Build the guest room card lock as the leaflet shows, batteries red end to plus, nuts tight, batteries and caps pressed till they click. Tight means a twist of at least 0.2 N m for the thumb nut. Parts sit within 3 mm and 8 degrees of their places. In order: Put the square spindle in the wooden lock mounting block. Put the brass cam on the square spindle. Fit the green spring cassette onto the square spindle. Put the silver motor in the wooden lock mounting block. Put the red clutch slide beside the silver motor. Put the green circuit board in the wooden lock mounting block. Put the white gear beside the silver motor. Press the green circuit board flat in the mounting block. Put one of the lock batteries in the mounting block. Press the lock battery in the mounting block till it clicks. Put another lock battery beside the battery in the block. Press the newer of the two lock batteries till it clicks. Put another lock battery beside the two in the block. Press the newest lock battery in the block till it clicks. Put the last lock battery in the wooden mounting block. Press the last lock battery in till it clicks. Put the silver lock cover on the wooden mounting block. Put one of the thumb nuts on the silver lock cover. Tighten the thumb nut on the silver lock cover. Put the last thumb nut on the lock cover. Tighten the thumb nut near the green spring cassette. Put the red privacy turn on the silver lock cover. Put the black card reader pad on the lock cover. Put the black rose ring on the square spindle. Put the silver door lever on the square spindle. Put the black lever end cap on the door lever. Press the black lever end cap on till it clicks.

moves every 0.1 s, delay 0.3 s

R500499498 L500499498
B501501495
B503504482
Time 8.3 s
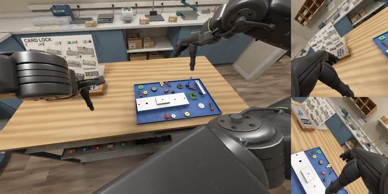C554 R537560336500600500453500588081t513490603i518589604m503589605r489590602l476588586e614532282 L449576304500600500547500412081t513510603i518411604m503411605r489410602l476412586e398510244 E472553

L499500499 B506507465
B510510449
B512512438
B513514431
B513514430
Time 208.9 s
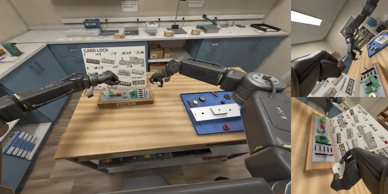C549 R517612371500600500418500558019t513517591i514560592m505538554r492535548l482534544e587559305 L462597362559573534433568470000t529446585i517465554m504466554r492468549l481468546e388564277 E495548

Rt501503498i500495499 B501553500
B501546499
B501538500
B501529500
B501518500
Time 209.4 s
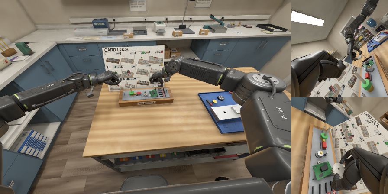C549 R517612371501600500418500558019t513517591i514560592m505538554r492535548l482534544e589559305 L462597362560573534433568470000t529446585i517465554m504466554r492468549l481468546e389564277 E495548

hold
hold
hold
hold
hold
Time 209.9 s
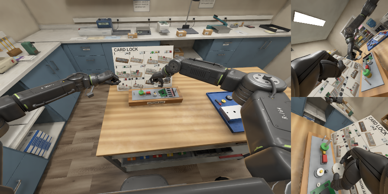C549 R518612371501600500418500558019t514518590i514560592m505538554r492535548l482534544e590559305 L463597362560573534433568470000t529446585i517465554m504466554r492468549l481468546e390564277 E495548

hold
hold
hold
hold
R499504497
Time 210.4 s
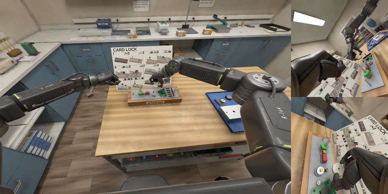C549 R517612371500600500418500558019t514518590i514560592m505538554r492535548l482534544e588559305 L462597362559573534433568470000t529446585i517465554m504466554r492468549l481468546e388564277 E495548

R496508496
R493512494
R493513494
R495511495
R498509498
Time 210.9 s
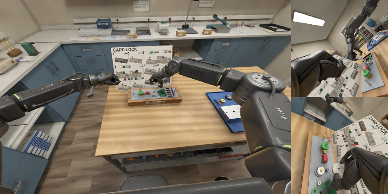C549 R517613371500600500418500558019t514518590i514560592m505538554r492535548l482534544e588560305 L462597362559573534433568470000t529446585i517465554m504466554r492468549l481468546e388564277 E495548

R500506499
R501505500t499502499i501494498
R501505499
R500504498
R500503498
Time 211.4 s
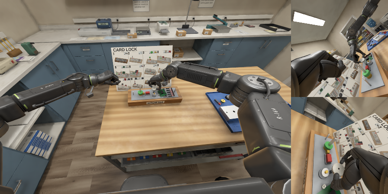C549 R515617370500600500418500558019t514518590i514560592m505538554r492535548l482534544e587562305 L462597362559573534433568470000t529446585i517465554m504466554r492468549l481468546e388564277 E495548

hold
hold
hold
R501499499496500503500
R501500499492500507500
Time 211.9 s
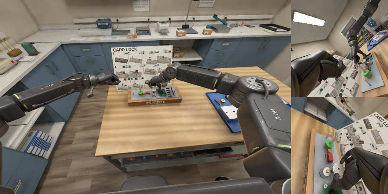C549 R515619370500600500418500558019t514518591i514560592m505538554r492535548l482534544e586563305 L462597362559573534433568470000t529446585i517465554m504466554r492468549l481468546e388564277 E495548

R501500499489500510500
R500501499488500511500
R500501500488500511500
R500501500489500510500
R500501499492500507500
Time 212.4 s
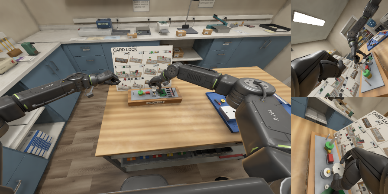C549 R515619370493599492418499558019t514518591i514560592m505538554r492535548l482534544e586565305 L462597362559573534433568470000t529446585i517465554m504466554r492468549l481468546e388564277 E495548

R500501499
R500502498
R500502498
hold
hold
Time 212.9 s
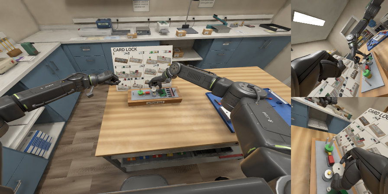C549 R514620369483596480418498558019t514518591i514560592m505538554r492535548l482534544e584569306 L462597362559573534433568470000t529446585i517465554m504466554r492468549l481468546e388564277 E495548

hold
hold
R501500500
hold
hold
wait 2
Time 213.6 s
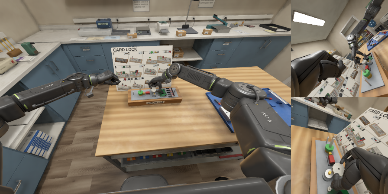C549 R514621369483596480418498558019t514518591i514560592m505538554r492535548l482534544e584569306 L462597362559573534433568470000t529446585i517465554m504466554r492468549l481468546e388564277 E495548

R500500499
R500501499
R500502499
R500502499
hold
R500501499
R501501499
